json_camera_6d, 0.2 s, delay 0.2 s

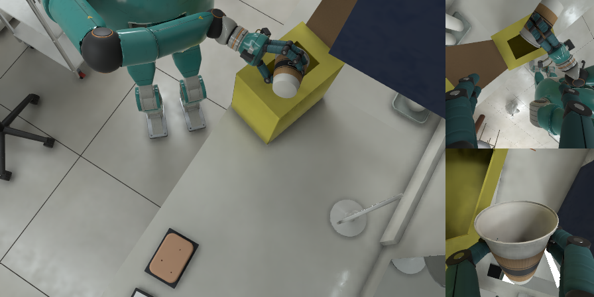R 175 -188 1067, 84 54 -5, 29 -53 -80, 61, tips 0 -42 146, 12 37 146, -12 35 147. L 195 -371 945, -4 28 96, -97 20 -10, 126, tips 0 75 145, 12 -74 147, -12 -74 147. Camera 1277, 4 -28 -96
{"right": {"position": [0.175, -0.188, 1.067], "rotation": [0.456, -0.659, 0.598, 0.288, -0.526, -0.800], "gripper": 0.061, "thumb": [0.000, -0.042, 0.146], "index": [0.012, 0.037, 0.146], "middle": [-0.012, 0.035, 0.147]}, "left": {"position": [0.195, -0.371, 0.945], "rotation": [0.224, 0.936, -0.270, -0.974, 0.205, -0.099], "gripper": 0.126, "thumb": [0.000, 0.075, 0.145], "index": [0.012, -0.074, 0.147], "middle": [-0.012, -0.074, 0.147]}}

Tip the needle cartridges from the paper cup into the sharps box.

{"right": {"position": [0.179, -0.196, 1.067], "rotation": [0.410, -0.573, 0.709, 0.352, -0.618, -0.703], "gripper": 0.046, "thumb": [0.000, -0.040, 0.146], "index": [0.012, 0.034, 0.146], "middle": [-0.012, 0.032, 0.146]}, "left": {"position": [0.195, -0.372, 0.945], "rotation": [0.224, 0.936, -0.271, -0.974, 0.205, -0.099], "gripper": 0.126, "thumb": [0.000, 0.075, 0.145], "index": [0.012, -0.074, 0.147], "middle": [-0.012, -0.074, 0.147]}}
